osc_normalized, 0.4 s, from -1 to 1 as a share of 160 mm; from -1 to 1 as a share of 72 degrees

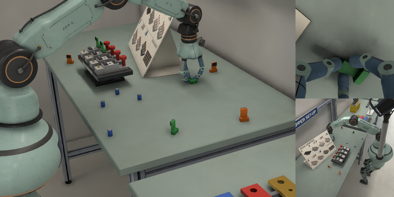R 627 135 13, 0 0 -100, -1 -100 0, 17, tips 0 -13 144, 16 7 145, -17 7 145. Base. Camera -128 -1337 724, 33 84 -43, 92 -39 -6

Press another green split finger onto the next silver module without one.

[-0.001, 0.001, 0.132, 0.000, 0.000, 0.000, 0.97, 0.000, 0.000, 0.000, 0.002, 0.007, 0.002, 0.000, 0.000, 0.000, 0.000, 0.000, 0.000]
